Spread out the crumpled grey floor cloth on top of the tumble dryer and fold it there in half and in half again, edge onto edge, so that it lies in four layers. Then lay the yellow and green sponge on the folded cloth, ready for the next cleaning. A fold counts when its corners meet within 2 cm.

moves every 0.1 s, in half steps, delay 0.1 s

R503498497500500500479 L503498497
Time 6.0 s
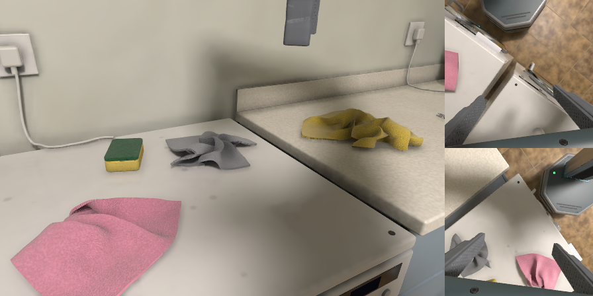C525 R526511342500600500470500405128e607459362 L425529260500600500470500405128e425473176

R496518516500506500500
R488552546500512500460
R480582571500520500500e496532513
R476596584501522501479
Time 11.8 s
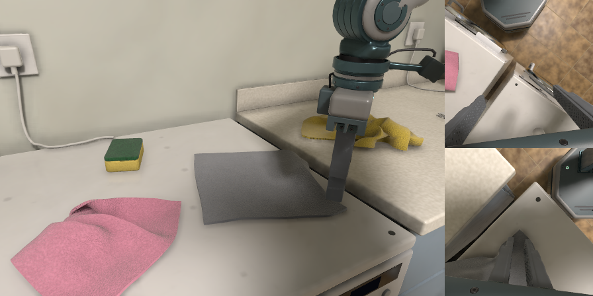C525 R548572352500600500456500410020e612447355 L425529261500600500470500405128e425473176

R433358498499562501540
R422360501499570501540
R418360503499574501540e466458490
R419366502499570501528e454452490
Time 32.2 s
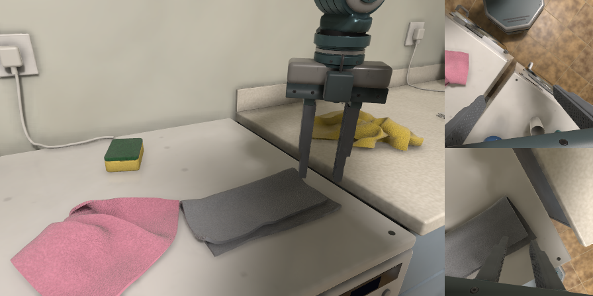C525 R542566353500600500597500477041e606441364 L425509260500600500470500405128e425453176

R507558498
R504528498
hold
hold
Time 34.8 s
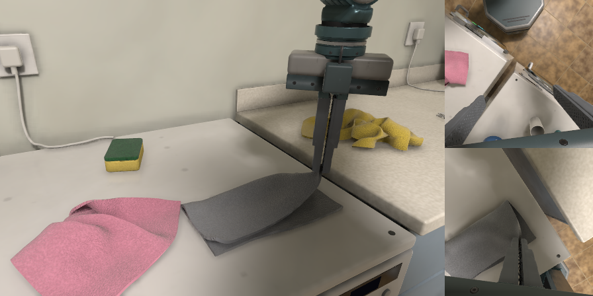C525 R543561354500600500596500473003e607440363 L425509260500600500470500405128e425453176

R531554493
R524562492
R517558494
R511540494
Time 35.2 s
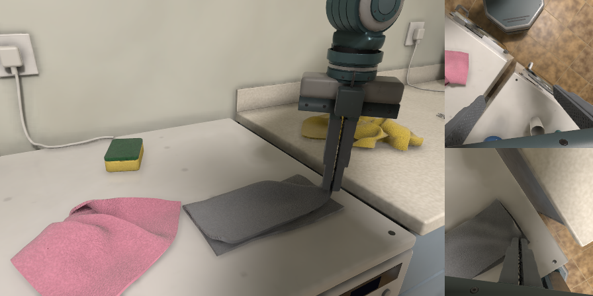C525 R547571353500600499596500473003e606441364 L425509261500600500470500405128e425453176

hold
hold
hold
hold
hold
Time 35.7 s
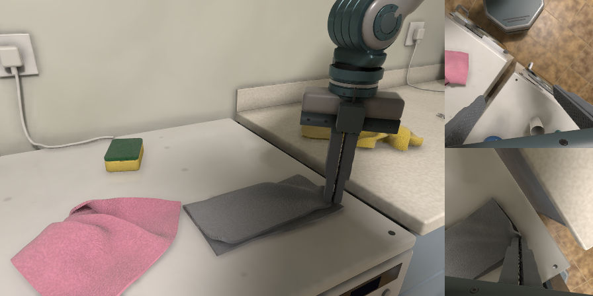C525 R548574353500600500596499473003e605445365 L425509260500600500470500405128e425453176

hold
R500498500
hold
R500498500
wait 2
R500498497
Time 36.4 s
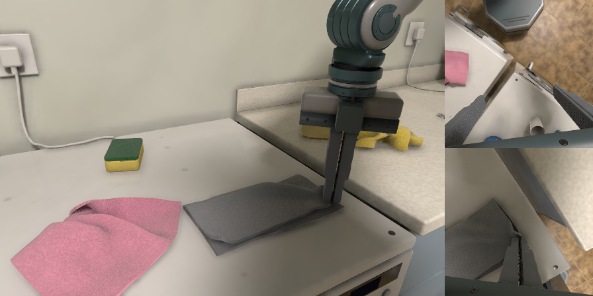C525 R548574353500600500596499473003e605445365 L425509260500600500470500405128e425453176

hold
R506498497501500501519
R514498494
R521498492500500500527
R525498491
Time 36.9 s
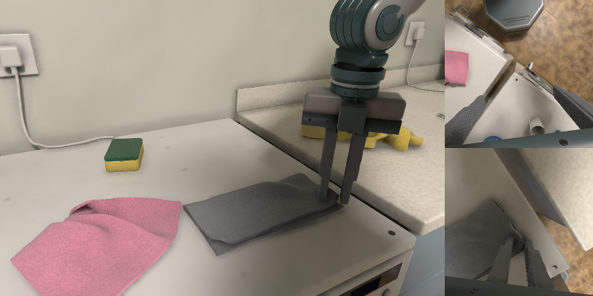C525 R549574353500600500596500473036e605445365 L425509261500600500470500405128e425453176

R532498489
R543496486
R553496484
R557496482
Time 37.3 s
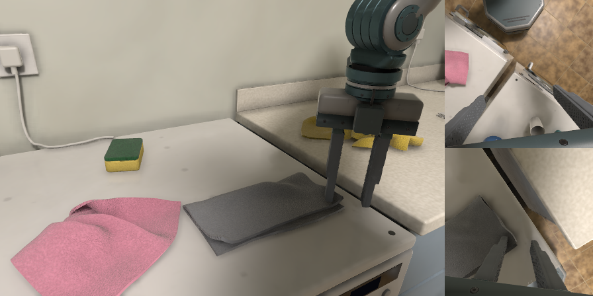C525 R555574351500600500596500473044e607442363 L425509261500600500470500405128e425453176

R548482484
R529456489
R495434490500490500503
R460422490500474500500
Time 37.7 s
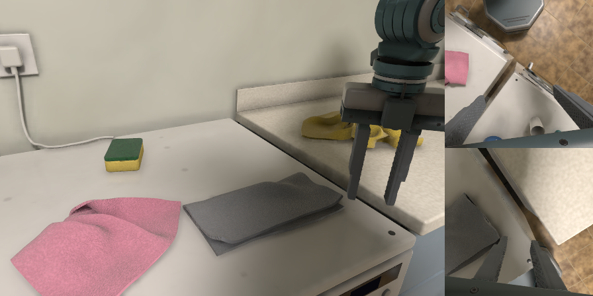C525 R562570349500600500596500473045e610435360 L425509261500600500470500405128e425453176

R424420484500456500504
R398420484500442500500
R379422480500434500503
R373422481500430500500
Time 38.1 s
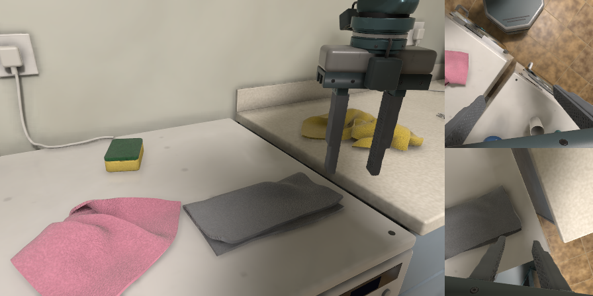C525 R548557348500600500600500498054e607428358 L425509260500600500470500405128e425453176

R372422479500428500504e453550541
R372420479499428501500
R395434481499442501500
R434458485499464501500
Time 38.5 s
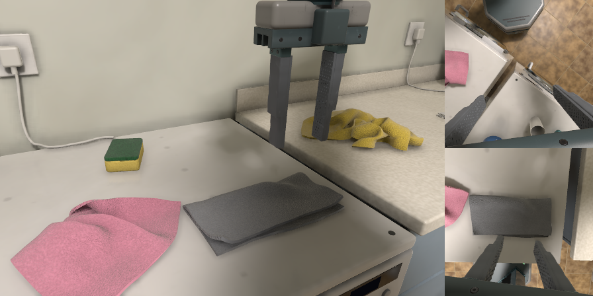C525 R527544345501600500592499539058e600435364 L425509260500600500470500405128e425453176

hold
hold
R500496497
hold
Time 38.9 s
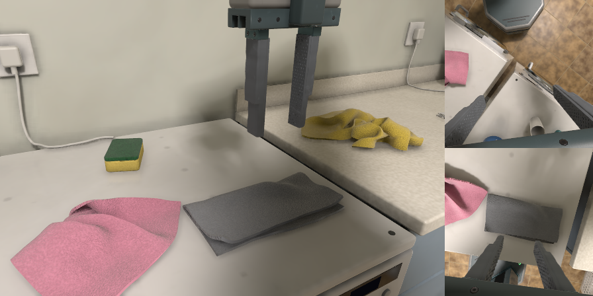C525 R521541344501600500587499549058e596442367 L425509261500600500470500405128e425453176

R498500496500498500500
R490514490501488499500
R482526484504478498500
R475536477506468497500
